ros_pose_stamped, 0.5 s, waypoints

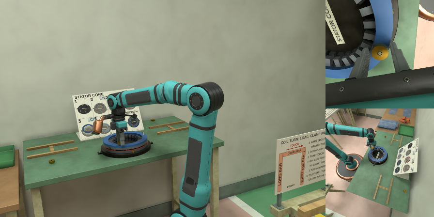R 489 110 80, 0 0 -100, -100 8 0, 39. Base. Camera -961 764 641, 82 -52 -24, -55 -84 -5
pose: {position: {x: 0.4892, y: 0.1105, z: 0.0798}, orientation: {x: -0.678, y: 0.735, z: -0.001, w: 0.000}}
gripper: {position: 0.0391}
base: {forward: 0.0000, left: 0.0000, turn_left: 0.000}

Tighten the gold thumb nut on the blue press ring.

pose: {position: {x: 0.4895, y: 0.1114, z: 0.0791}, orientation: {x: -0.978, y: 0.208, z: 0.000, w: -0.001}}
base: {forward: -0.0006, left: -0.0004, turn_left: 0.000}
